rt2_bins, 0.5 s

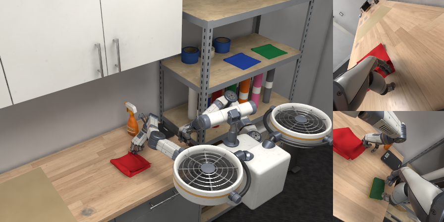R 344 52 1040, 1 0 -100, 100 8 1, 27, tips 15 26 124, 24 68 125, 6 68 125, -10 41 66, -21 39 60. L 554 237 925, 1 -3 -100, 3 -100 3, 31, tips 15 -23 124, 24 -68 125, 7 -69 125, -10 -40 66, -21 -39 60. Camera -921 1076 2326, 68 -48 -55, -58 -81 0

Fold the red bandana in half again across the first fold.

0 128 128 128 128 128 128 183 128 128 128 128 128 128 128 128 128 128 128 128 128 128 128 128 130 128 128 128 128 168 128 128 128 128 127 128 128 127 128 128 128 128 128 128 128
